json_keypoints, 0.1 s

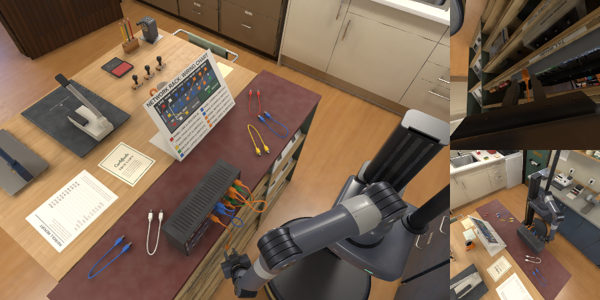R 334 -364 699, -46 -61 -64, 82 -57 -5, 27. Base. Camera 673 -162 2005, -48 -33 -82, -57 82 0
{"arm": {"points": [389.5, -291.1, 775.8, 315.1, -351.2, 699.6, 353.3, -377.7, 697.5]}, "base": [0.0, 0.0, 0.000]}

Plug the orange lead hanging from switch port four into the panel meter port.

{"arm": {"points": [387.9, -295.3, 770.7, 312.8, -354.9, 694.9, 350.7, -381.8, 692.8]}, "base": [0.0, -0.2, -0.001]}
